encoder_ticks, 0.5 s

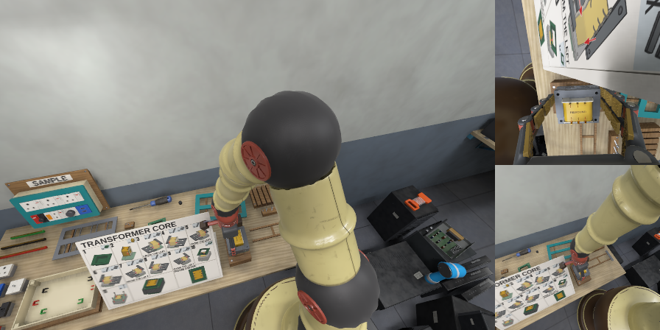R joints -26 17 8 135 1 20 113, 375 169 863, 0 1 -100, 100 3 0, 96. Torso joints 186. Base. Camera 52 176 1674, 64 -15 -75, -22 -97 0
1756,2244,2135,3584,2062,2274,3328,96,186,0,0,2048

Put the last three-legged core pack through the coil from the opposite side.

1755,2244,2135,3583,2061,2276,3330,111,186,0,0,2048
